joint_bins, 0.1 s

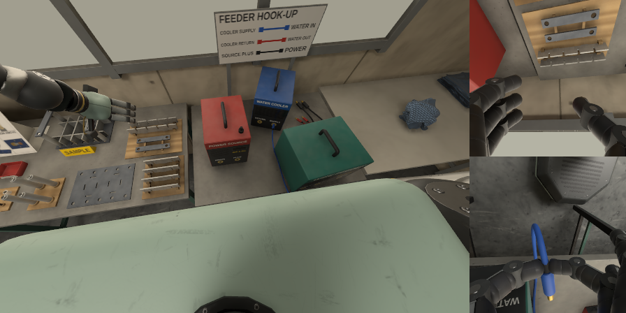R joints 51 85 -125 127 -9 -28 -2, 188 -324 91, 12 21 -97, -20 96 18, 3, tips 0 -13 129, 23 78 145, 0 8 131, -23 78 145. L joints 114 73 -114 118 -59 -9 29, 562 337 403, 48 -13 -87, 25 97 0, 59, tips 0 39 145, 23 -38 147, 0 -38 146, -23 -38 147. Torso joints 937. Base. Camera 114 -10 843, 44 -7 -90, -15 -99 0

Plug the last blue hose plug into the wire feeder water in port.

126 130 129 118 129 138 131 0 128 128 128 128 128 128 128 128 128 128 128 128 128 128 128 128 128 128 128 121 128 128 128 128 128 128 128 128 128 128 128 128 128 128 128 128
